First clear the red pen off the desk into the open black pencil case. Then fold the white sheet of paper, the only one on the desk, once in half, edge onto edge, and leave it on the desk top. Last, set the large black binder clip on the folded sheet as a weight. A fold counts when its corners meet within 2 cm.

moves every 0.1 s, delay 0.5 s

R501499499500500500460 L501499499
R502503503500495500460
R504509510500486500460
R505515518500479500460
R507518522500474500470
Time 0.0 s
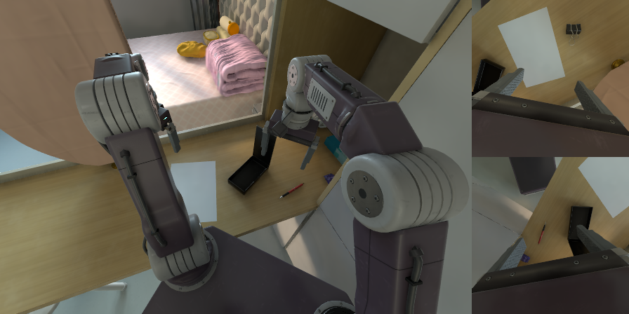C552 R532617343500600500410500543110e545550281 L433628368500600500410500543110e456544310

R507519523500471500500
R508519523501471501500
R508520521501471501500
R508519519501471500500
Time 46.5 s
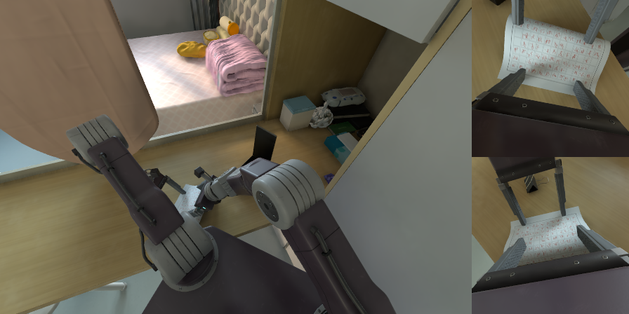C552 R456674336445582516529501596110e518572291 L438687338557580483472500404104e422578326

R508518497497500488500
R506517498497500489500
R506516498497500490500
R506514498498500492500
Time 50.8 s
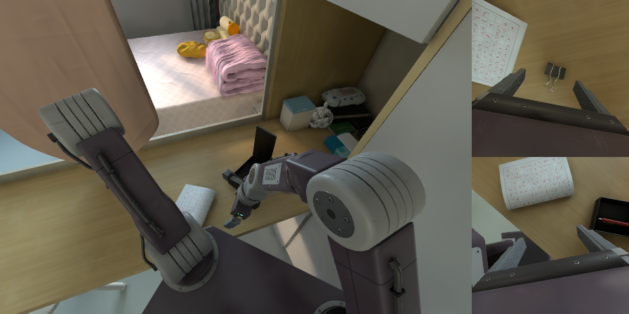C552 R495663324470595514530496595110e533551278 L406669342502600498401502513104e435554313

hold
hold
L502509500500500500476
L503519500
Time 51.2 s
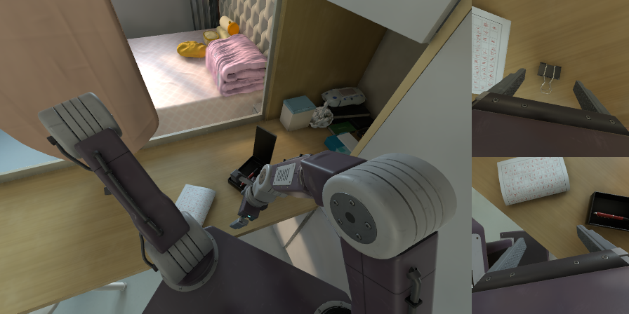C552 R500661323470594515531494595110e537548275 L404675343500600500402500520104e433557314

L503523500
L502521499
L501519499500500500500
L501516499
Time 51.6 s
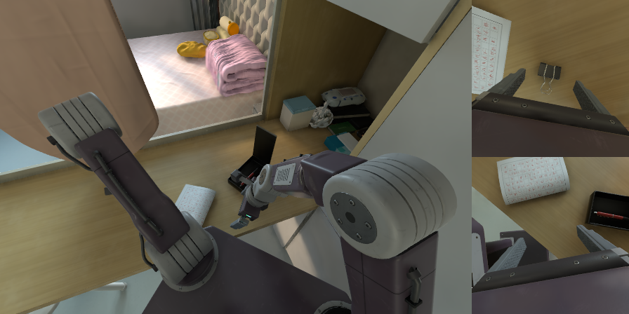C552 R500661323470594515531494595110e537548275 L404675343500600501402500520104e432557315

L501509500
L501503500
hold
hold
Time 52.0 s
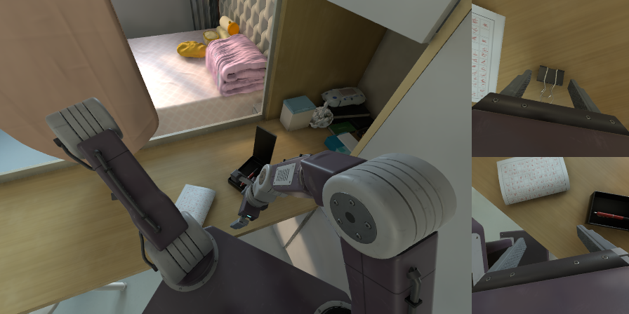C552 R500661323470594515531494595110e537548275 L405685343500600500402500520080e429562318

hold
L500499499500500500469
hold
hold
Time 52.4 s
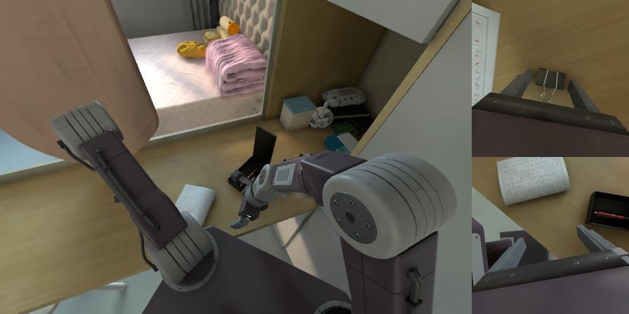C552 R500661323470594515531494595110e537548275 L405688343500600500402500520080e428565320

L501499500
hold
hold
L501499499500500500492
hold
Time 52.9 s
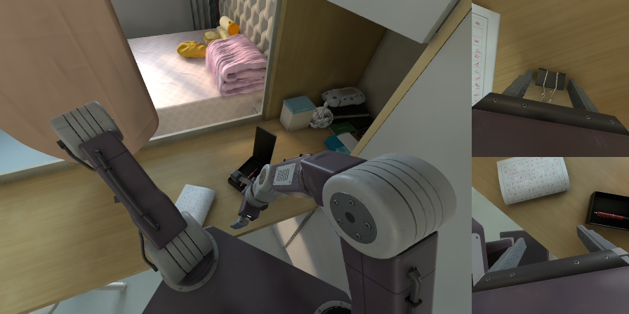C552 R500661323470594515531494595110e537548275 L404688343500600500402500520060e428565320

hold
L500499500
hold
L501497500
L501485499
L505473499
L522471497
L541478494
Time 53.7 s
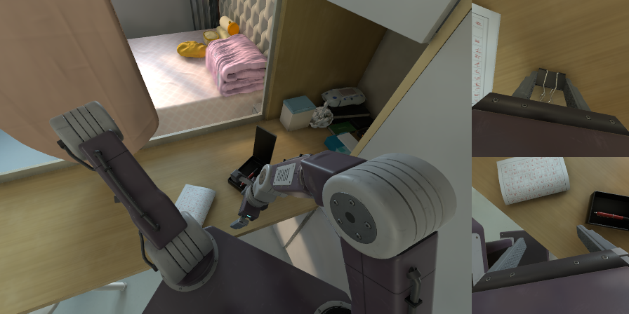C552 R500661323470594515531494595110e537548275 L404688343500600500402500520056e427565320

L552488493
L557497492
L558501492
L558501492
